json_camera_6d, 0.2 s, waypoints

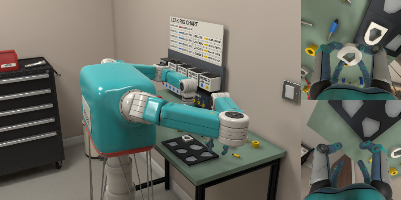R 283 204 1365, 2 94 35, 89 -18 41, 57, tips 0 -36 123, 36 0 123, 0 35 123, -36 0 123. L 185 131 1644, 1 94 35, 5 35 -94, 47, tips 0 30 122, 34 0 123, 0 -30 122, -34 0 123. Base. Camera 752, -2 -94 -35
{"right": {"position": [0.283, 0.204, 1.365], "rotation": [-0.448, -0.305, 0.840, 0.894, -0.178, 0.412], "gripper": 0.057, "thumb": [0.000, -0.036, 0.123], "index": [0.036, 0.000, 0.123], "middle": [0.000, 0.035, 0.123], "ring": [-0.036, 0.000, 0.123]}, "left": {"position": [0.185, 0.131, 1.644], "rotation": [0.999, -0.028, 0.043, 0.050, 0.350, -0.935], "gripper": 0.047, "thumb": [0.000, 0.030, 0.122], "index": [0.034, 0.000, 0.123], "middle": [0.000, -0.030, 0.122], "ring": [-0.034, 0.000, 0.123]}, "base": [0.000, 0.000, 0.000]}

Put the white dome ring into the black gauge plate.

{"right": {"position": [0.310, 0.212, 1.310], "rotation": [-0.448, -0.307, 0.840, 0.894, -0.171, 0.414], "gripper": 0.058, "thumb": [0.000, -0.036, 0.123], "index": [0.035, 0.000, 0.123], "middle": [0.000, 0.036, 0.123], "ring": [-0.036, 0.000, 0.123]}, "left": {"position": [0.198, 0.151, 1.588], "rotation": [0.983, 0.044, -0.180, -0.184, 0.343, -0.921], "gripper": 0.032, "thumb": [0.000, 0.017, 0.118], "index": [0.011, 0.000, 0.115], "middle": [0.000, -0.012, 0.115], "ring": [-0.011, 0.000, 0.115]}, "base": [0.000, 0.000, 0.000]}
